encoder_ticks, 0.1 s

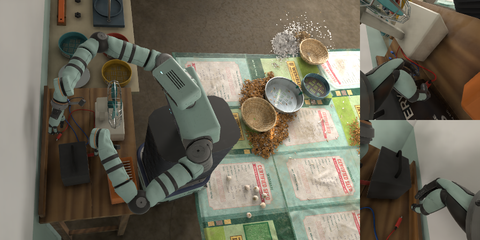R joints 111 57 -74 86 117 -68 30, 636 -79 156, -3 5 -100, 72 70 1, 17, tips 13 26 104, 18 51 105, 3 59 106. L joints 92 42 -54 103 115 -103 9, 518 21 68, 24 31 -92, 10 94 34, 14, tips 15 -21 91, 14 -59 92, 5 -36 58. Torso joints 131. Base. Camera 609 563 1469, -32 -36 -87, -92 34 20
3308,2700,1201,3025,3383,1271,2391,17,13,26,104,18,51,105,3,59,106,3093,2526,1429,3225,3352,879,2148,14,15,-21,91,14,-59,92,5,-36,58,131,0,0,2048

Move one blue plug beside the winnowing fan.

3300,2786,1158,3096,3321,1299,2485,11,13,29,104,18,51,104,3,53,105,3184,2504,1409,3150,3455,848,2226,14,14,-21,90,14,-58,92,5,-36,61,131,0,0,2048
